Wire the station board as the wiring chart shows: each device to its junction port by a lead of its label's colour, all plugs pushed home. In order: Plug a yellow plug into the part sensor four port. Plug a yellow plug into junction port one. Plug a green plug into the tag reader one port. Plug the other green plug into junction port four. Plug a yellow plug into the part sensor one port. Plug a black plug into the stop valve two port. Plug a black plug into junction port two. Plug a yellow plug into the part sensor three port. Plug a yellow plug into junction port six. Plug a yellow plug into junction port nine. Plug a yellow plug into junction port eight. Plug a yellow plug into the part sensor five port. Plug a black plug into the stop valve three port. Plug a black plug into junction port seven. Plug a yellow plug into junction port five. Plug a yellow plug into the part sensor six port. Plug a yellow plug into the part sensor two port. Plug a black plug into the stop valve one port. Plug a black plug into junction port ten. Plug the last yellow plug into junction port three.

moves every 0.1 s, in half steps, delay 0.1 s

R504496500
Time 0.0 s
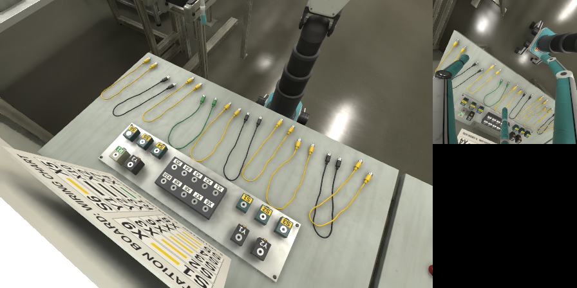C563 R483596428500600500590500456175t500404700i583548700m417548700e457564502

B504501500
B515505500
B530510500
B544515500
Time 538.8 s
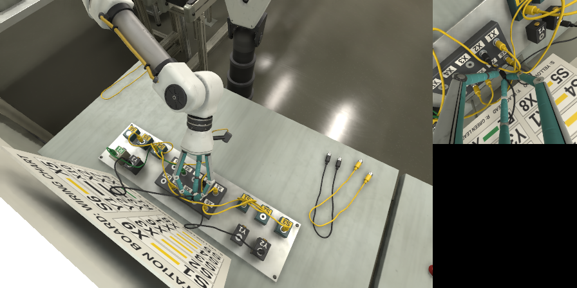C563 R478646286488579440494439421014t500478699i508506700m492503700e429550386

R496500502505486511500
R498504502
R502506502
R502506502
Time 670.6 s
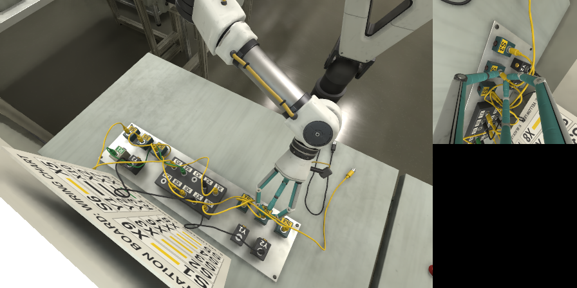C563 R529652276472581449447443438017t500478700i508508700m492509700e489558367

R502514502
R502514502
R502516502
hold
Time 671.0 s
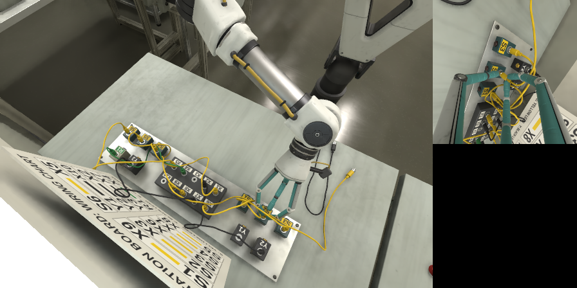C563 R529653276472581448447442438018t500478700i509508701m493510700e489558367

hold
hold
hold
hold
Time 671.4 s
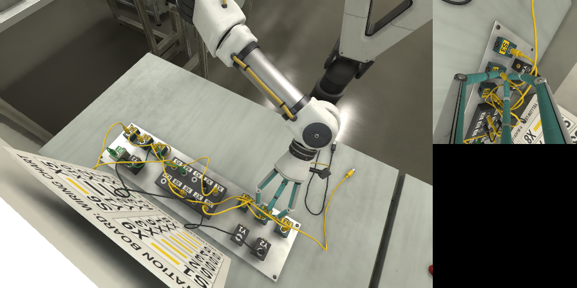C563 R529654276472581448447442438018t500478700i509508701m493510700e489559367

hold
R500504500
R498500500
R498496498
R498492496
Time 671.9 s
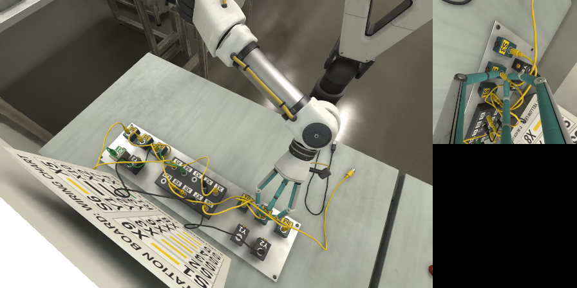C563 R529654276472581449447443438017t500478700i508507700m493509700e489558367

R500490496
R500490496i493499498
R502488498m506499499
Ri494501499
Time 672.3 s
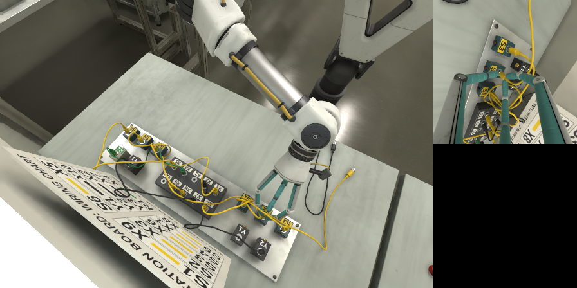C563 R529653275472582449446443438014t500478700i508504700m492505700e489558367

R502490500i495501499m505499499
Ri495500499m505499498
hold
hold
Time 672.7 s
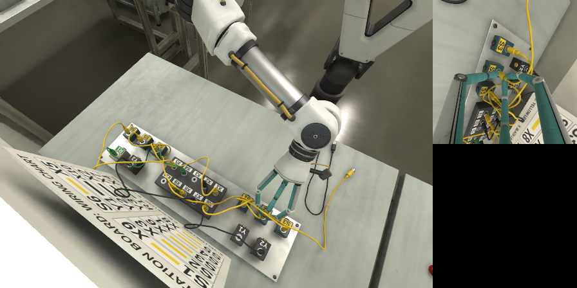C563 R529652275473582449446443438014t500478700i508504701m492504700e489557368

Ri504503500m496503500
Ri503502500m496502500
Ri503502499
Ri503502500m497501500
Ri503502500m498501500
